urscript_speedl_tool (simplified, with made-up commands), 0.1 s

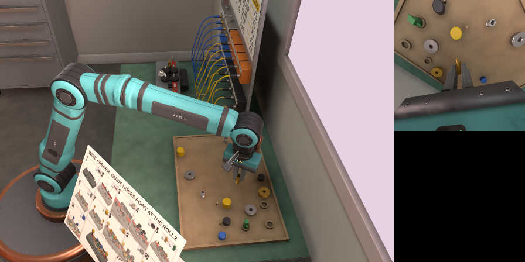R 158 922 700, 0 100 0, -90 0 44, 11. Base. Camera 1018, 1 71 70, 100 -2 0

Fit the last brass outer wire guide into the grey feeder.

speedl(in_tool([-0.058, 0.155, -0.012, 0.01, 0.01, 0.73]), a=5)
rq_move(255)
set_base([0.000, 0.000, 0.00])
